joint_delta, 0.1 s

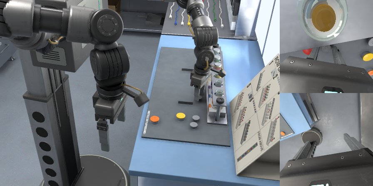R joints -18 125 19 117 -71 27 133, 394 -487 319, 0 0 -100, 0 -100 0, 110. L joints 88 14 -115 82 -64 1 -38, 552 140 33, 0 0 -100, -29 -96 0, 42. Torso joints 811. Base. Camera 651 -1112 915, -23 78 -58, 96 28 0

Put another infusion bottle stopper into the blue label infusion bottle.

L500500500499500500500478 B500500500
